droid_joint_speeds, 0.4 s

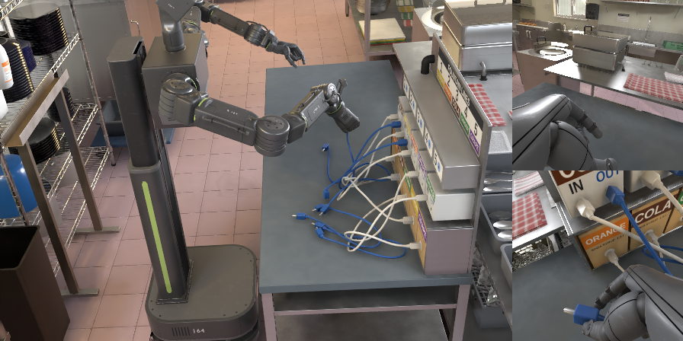R joints 73 27 -81 89 54 -62 130, 611 1 154, 14 75 -64, 66 -55 -51, 4, tips 12 28 104, 13 51 106, 5 38 52, -9 36 47, -18 35 43. L joints 52 105 -68 134 34 -30 124, 451 350 231, 46 -55 -69, -77 -64 0, 17, tips 13 -19 104, 13 -60 105, 6 -37 62, -8 -33 56, -18 -33 50. Torso joints 723. Base. Camera 409 -1797 1178, -6 83 -55, 100 2 -9

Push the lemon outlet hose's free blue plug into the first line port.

[0.04, 0.11, 0.22, 0.06, 0.29, -0.24, 0.36, 1.00, 0.000, 0.000, 0.000, 0.000, 0.000, 0.000, 0.000, 0.000, 0.000, 0.000, 0.000, 0.000, 0.000, 0.000, 0.000, 0.00, 0.00, 0.00, 0.00, 0.00, 0.00, 0.00, 0.80, 0.000, 0.000, 0.000, 0.000, 0.000, 0.000, 0.000, 0.000, 0.000, 0.000, 0.000, 0.000, 0.000, 0.000, 0.000, 0.000, 0.000, 0.000, 0.000]
